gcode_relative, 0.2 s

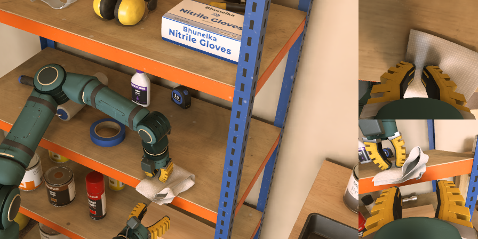R 407 408 928, 11 99 1, 99 -11 1, 56. L 352 523 964, 0 14 -99, 100 -1 0, 14. Camera 859 -380 2006, -35 70 -63, 88 47 4

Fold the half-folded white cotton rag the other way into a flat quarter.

T1 G91 G1 X-0.3 Y0.4 Z-6.2 A3.5 B-0.5 C-1.2 S49.7
T2 G91 G1 X0.0 Y0.0 Z0.0 A0.0 B0.0 C0.0 S11.1
